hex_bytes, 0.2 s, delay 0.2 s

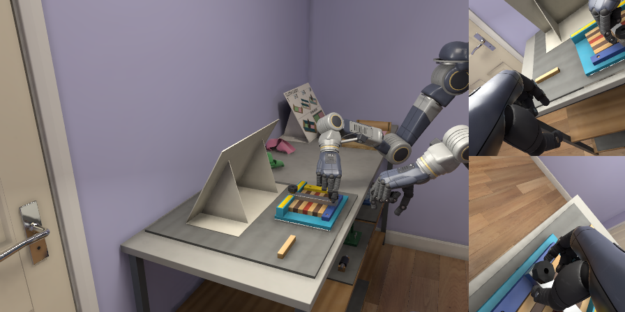R 300 519 1105, 0 100 0, -19 0 -98, 24, tips 15 20 125, 15 74 126, 6 43 73, -10 40 65, -21 39 58. L 376 450 873, -16 99 5, 94 17 -28, 26, tips 15 -19 124, 15 -75 125, 7 -44 74, -10 -40 66, -22 -39 59. Base. Camera 596, -1 32 95, 100 4 0

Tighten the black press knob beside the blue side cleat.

8008008008037FD80DCDB80383F8008077CC801800800800800800800800800800800800800800800800BAA800800800800800800800800800800800800800800800800800800
